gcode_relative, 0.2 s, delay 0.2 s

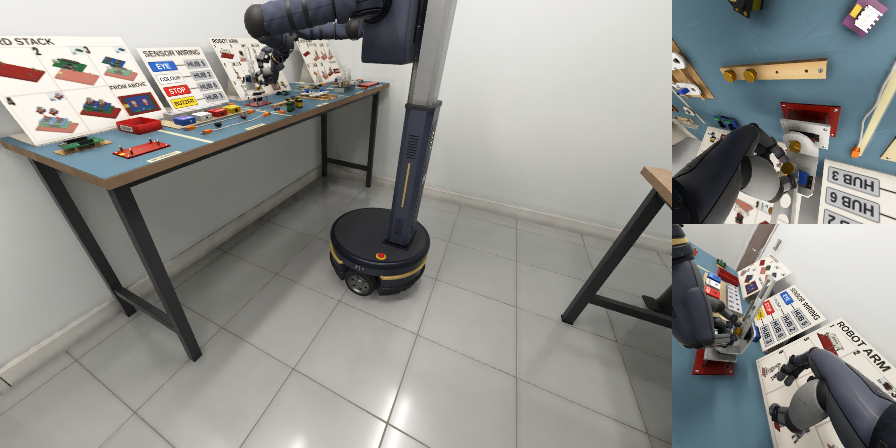R 707 -54 983, 15 21 -97, 55 79 26, 33, tips 15 23 124, 24 71 125, 7 71 125, -10 40 66, -21 39 59. L 652 88 957, 91 33 -26, 0 61 79, 6, tips 18 -31 124, 16 -62 125, 7 -44 66, -10 -40 59, -21 -40 53. Base. Camera -370 1202 1127, 39 -73 -55, -88 -48 2

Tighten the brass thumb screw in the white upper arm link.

T1 G91 G1 X-0.8 Y-0.5 Z0.2 A0.0 B0.0 C0.0 S32.7
T2 G91 G1 X-0.2 Y-0.8 Z-0.1 A-24.6 B0.3 C0.0 S13.1
T2 M100 (thumb) 0.3 3.2 -0.8
T2 M100 (index) 0.0 -3.5 -0.1
